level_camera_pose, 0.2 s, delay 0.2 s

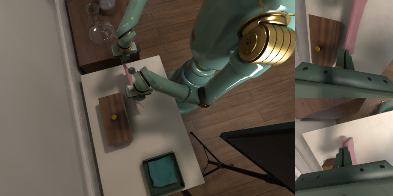R -124 761 429, -16 99 -5, 94 17 28, 3. L -58 758 224, -25 97 -7, 93 26 26, 3. Base. Camera 1738, 0 96 28, 100 0 0
R469690357484599495594517528003 L485690306475597493593526526003 B500500500

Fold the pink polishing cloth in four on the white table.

L485690306475596493593526526004
